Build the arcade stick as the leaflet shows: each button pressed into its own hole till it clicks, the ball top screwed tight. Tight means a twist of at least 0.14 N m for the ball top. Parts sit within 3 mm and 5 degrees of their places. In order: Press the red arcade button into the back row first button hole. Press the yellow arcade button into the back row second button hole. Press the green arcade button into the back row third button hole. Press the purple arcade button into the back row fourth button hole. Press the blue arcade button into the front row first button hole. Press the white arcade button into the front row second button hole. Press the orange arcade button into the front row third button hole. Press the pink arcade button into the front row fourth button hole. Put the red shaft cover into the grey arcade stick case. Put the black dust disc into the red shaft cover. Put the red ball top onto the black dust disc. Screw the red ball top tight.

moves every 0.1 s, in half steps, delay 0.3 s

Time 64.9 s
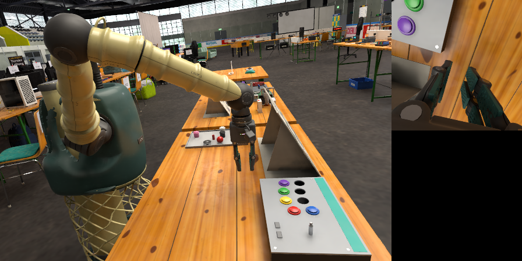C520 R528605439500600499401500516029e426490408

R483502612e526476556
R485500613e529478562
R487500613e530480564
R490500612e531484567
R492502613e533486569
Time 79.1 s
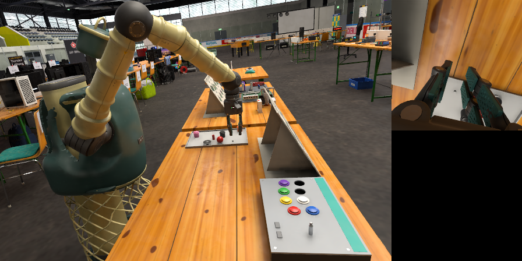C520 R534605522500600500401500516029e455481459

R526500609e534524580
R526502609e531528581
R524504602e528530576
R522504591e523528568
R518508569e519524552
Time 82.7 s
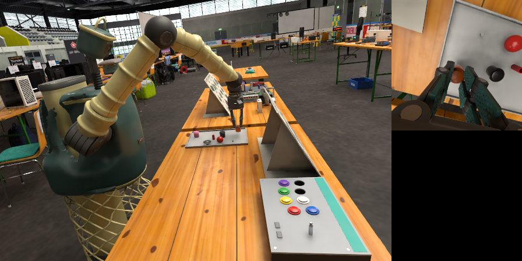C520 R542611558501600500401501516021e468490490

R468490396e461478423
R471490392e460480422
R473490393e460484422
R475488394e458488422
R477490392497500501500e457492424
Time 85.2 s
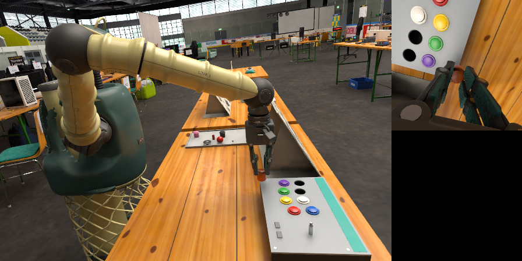C520 R540600417499600501401499516021e427496403

R568502477
R546510487
R525512493
R511506499
hold
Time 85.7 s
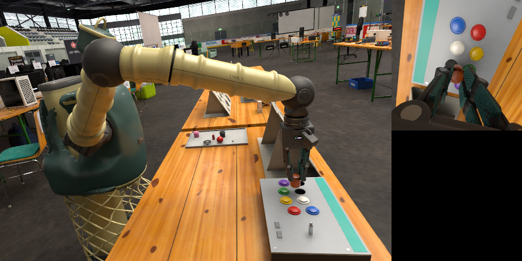C520 R560600405499600500401499516021e444507405

hold
hold
hold
R500508500
R499518502
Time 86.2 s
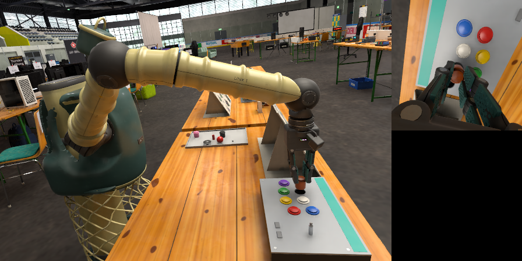C520 R562602404500600500401500516021e447508406

R499524502
R500526500
R500526500
R500528500
R500524500
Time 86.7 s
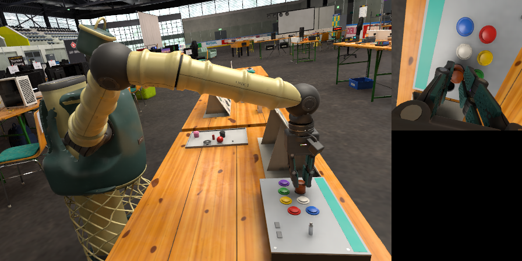C520 R562606404500600500401500516021e448509406

R500518500
R500512500
R500510500
R500504500
R500500500
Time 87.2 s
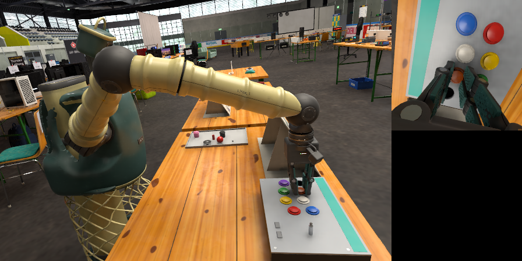C520 R562611404500600500401500516021e449512406

hold
hold
R500500500500500500515
R500500500500500500508
hold
hold
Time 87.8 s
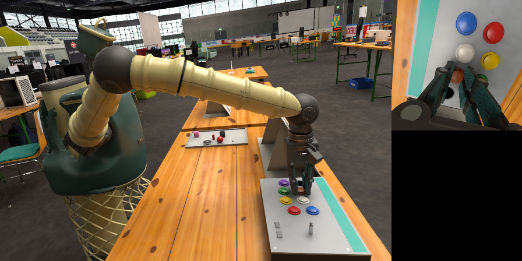C520 R562612404500600500401500516021e449512406

hold
hold
R497486501
R491466503
R469460511e464476489
R438470523
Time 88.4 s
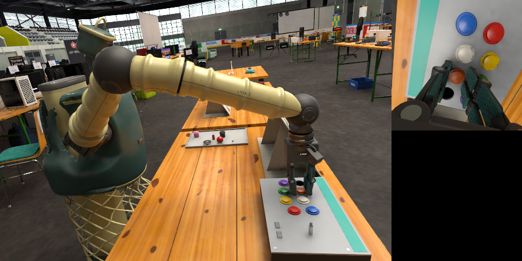C520 R562612404500600500401500516029e449512406

R414486534
R407494548
R409498562
R414500574e442462497
R420500582e453464502
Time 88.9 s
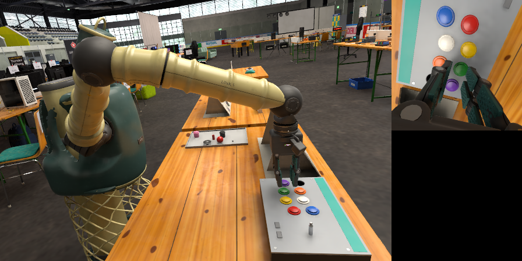C520 R553605408500600500401500516029e438504403

R426500588e464464514
R435500593e474464523
R438502598e483466528
R443502600e490464532
R447502601e497466537
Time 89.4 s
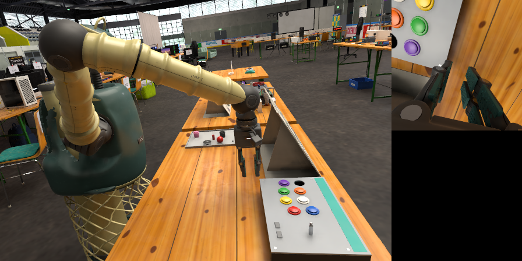C520 R529605429501600500401501516029e423493404

R450500604e502468540
R454502605e506468546
R456502606e511468552
R461502605e514470555
R462502608e517472558
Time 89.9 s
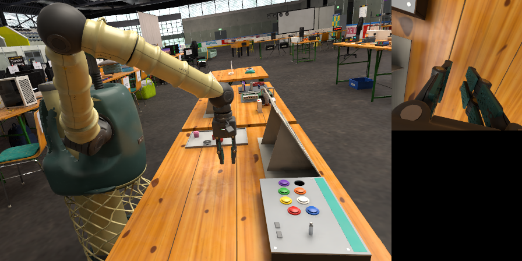C520 R515605453500600499401500516029e421483413

R464502608e519474560
R465500611e521476565
R468500609e523476568
R468502609e521480572
R471502611e523482574
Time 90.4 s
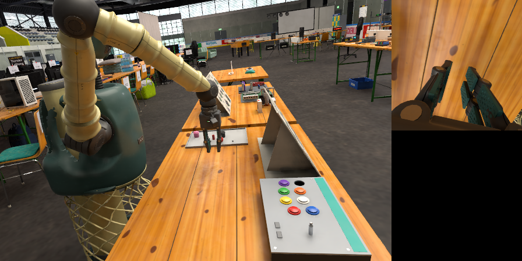C520 R504605484500600499401500516029e425475430

R471502612e524484577
R473502611e523486579
R473502611e523490581
R475502612e521492580
R477502612e520496582
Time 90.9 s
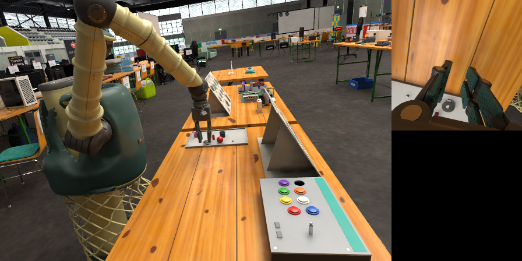C520 R496605513500600499401500516029e431468450

R477502614e518498581
R478502615e518502583
R479502613e516504583
R479502607e513506578
R481504593e512506569
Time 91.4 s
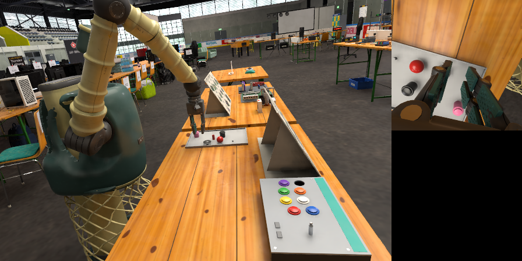C520 R490606540500600499401500516029e436466474

R488508572e512508554
R493518548e515510540
R496518526e512510523
Re506506508
hold
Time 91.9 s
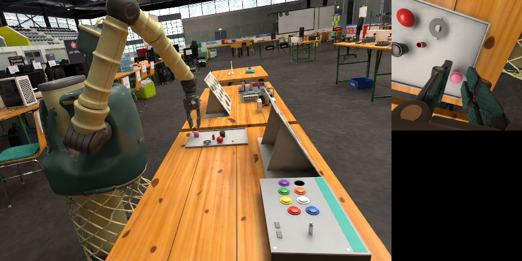C520 R485607569500600499401500516029e439467494

hold
hold
R502528507
R501550511
R501548509
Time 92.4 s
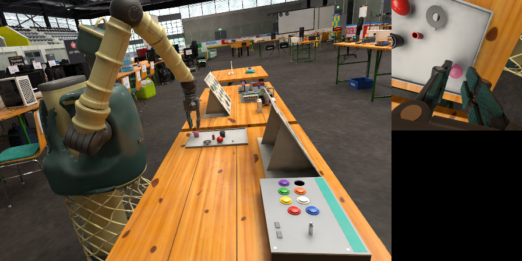C520 R484609572500600500401500516029e440468497

R501526504
R498510499
hold
hold
R500504500500500500490
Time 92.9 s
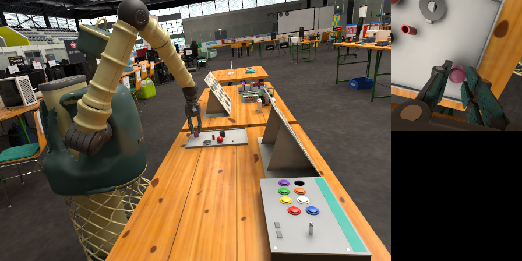C520 R485617573500600500401500516029e444471503

R500504500500500500490
R500504500500500500490
R500506500500500500490
R500504500500500500490
R501500498498500499490
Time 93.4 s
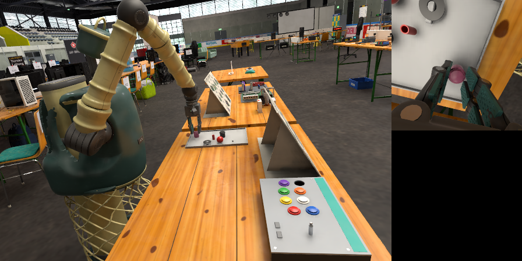C520 R485617573500600500401500516027e444471503

R500490492498500499490
R501474484
R504464461
R508462433
R511466411
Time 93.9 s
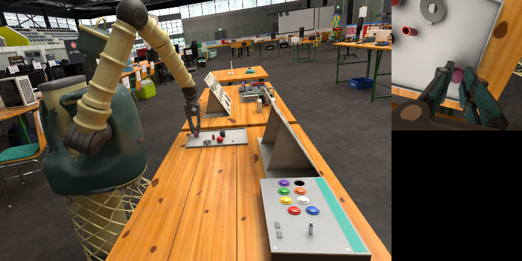C520 R485616573500600500401500516021e443471502

R513470399e481488400
R515476392e480492397
R518484388
R518490388
R520492389
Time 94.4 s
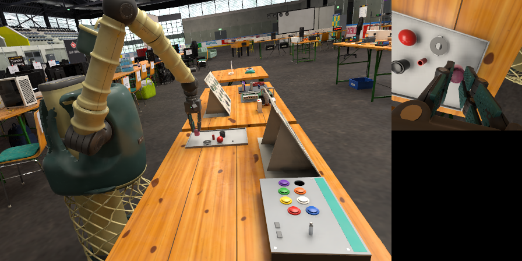C520 R487607554500600500401500516021e438466482

R518494388
R521494387
R522494390
R525494388
R527494389e474520416
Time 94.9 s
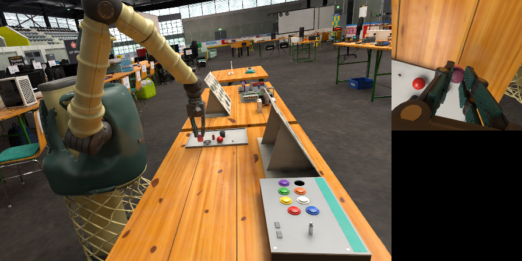C520 R491605527500600500401500516021e431467457

R529494389
R530496390
R532494391498500499500
R534494391
R538494392
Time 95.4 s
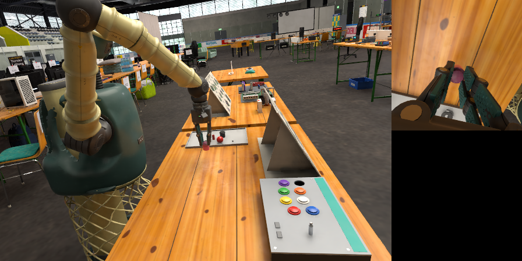C520 R497603493500600501401500516021e423472433

R542494394e485532443
R545492397e490534446
R550492396
R551494397
R557494398
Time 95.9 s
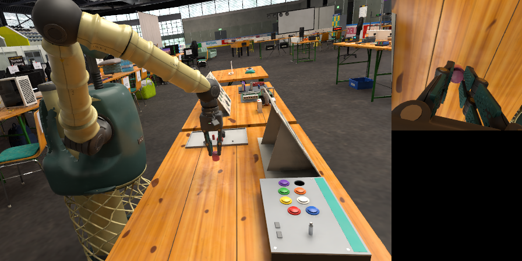C520 R506602464500600501401500516021e417480416

R562494404
R571494409e526536477
R579494416e537536482
R587494425
R596494436
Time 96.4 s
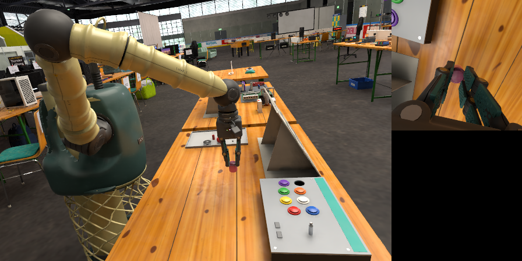C520 R518601439500600501401500516021e417488405

R603494453
R611494468
R608496484e583540528
R597498497
R576502505
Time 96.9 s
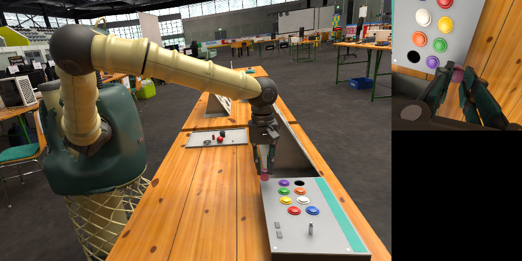C520 R540600418499600500401499516021e431498404

R550510507
R527512507
R511506504501500498500
hold
hold
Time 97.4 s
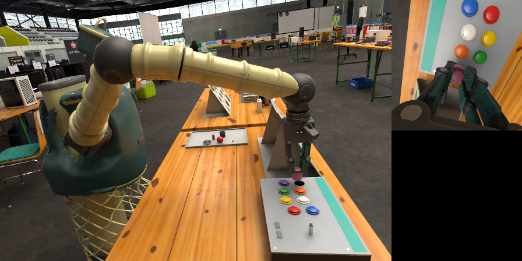C520 R564601414499600500401499516021e450507411

hold
hold
hold
R499498502
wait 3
R499510502
R499520504
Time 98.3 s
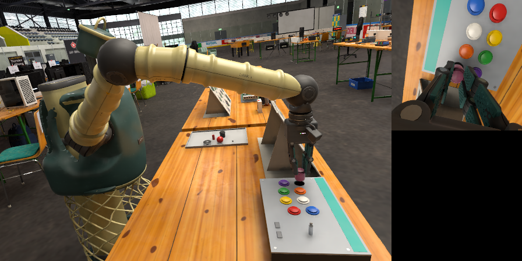C520 R566601415500600500401500516021e451507411

R499526502
R500524500
R500526500
R499526502
R499524502
R499518502
